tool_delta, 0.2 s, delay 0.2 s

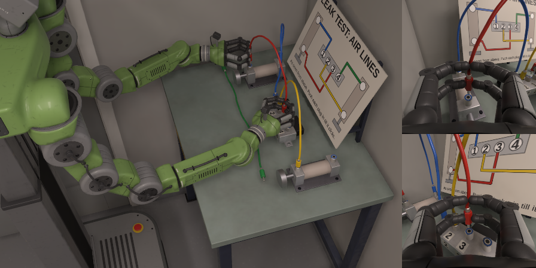R 202 1201 1097, 65 0 76, 76 0 -65, 0, tips 19 -8 131, 18 7 131, -18 11 128, -18 -14 130. L 106 1184 1330, 100 0 -5, -5 0 -100, 0, tips 19 8 130, 18 -7 131, -18 -12 129, -18 13 130. Base. Camera 1316, -5 77 63, 100 6 0

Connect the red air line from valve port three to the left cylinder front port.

R495501499t500518487i500473479m500478484r500526481 L497499498t500483488i500527477m500525483r500476483 B500500500
